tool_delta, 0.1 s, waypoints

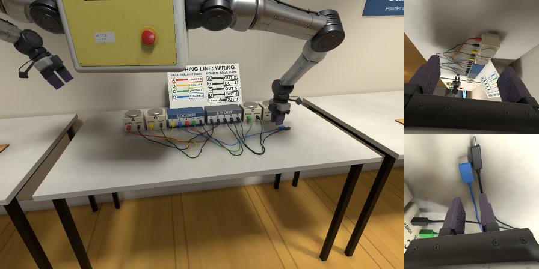R 363 477 1035, -1 100 0, 38 0 -92, 26. L -575 240 941, 46 88 7, -15 0 99, 94. Base. Camera 1270, -1 47 88, 100 2 0

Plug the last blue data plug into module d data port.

R500500504500500500500 L500500500 B500500500
